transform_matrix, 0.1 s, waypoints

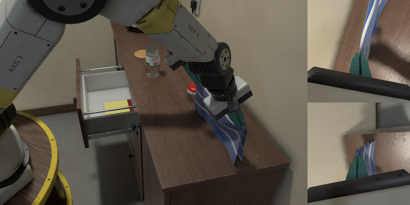R 536 -601 379, 39 -30 -87, -69 52 -50, 2. L 683 -407 380, 26 -46 -85, -69 52 -50, 2. Camera -87 -698 884, 68 42 -60, 52 -85 0
right matrix: -0.604 -0.693 0.394 0.536 -0.797 0.523 -0.301 -0.601 0.002 -0.496 -0.868 0.379; gripper: 0.002
left matrix: -0.670 -0.694 0.264 0.683 -0.720 0.521 -0.457 -0.407 0.179 -0.497 -0.849 0.380; gripper: 0.002

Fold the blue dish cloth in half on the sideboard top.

right matrix: -0.574 -0.721 0.388 0.498 -0.819 0.496 -0.289 -0.574 0.016 -0.483 -0.875 0.366; gripper: 0.000
left matrix: -0.662 -0.701 0.266 0.646 -0.727 0.513 -0.457 -0.379 0.184 -0.495 -0.849 0.367; gripper: 0.005
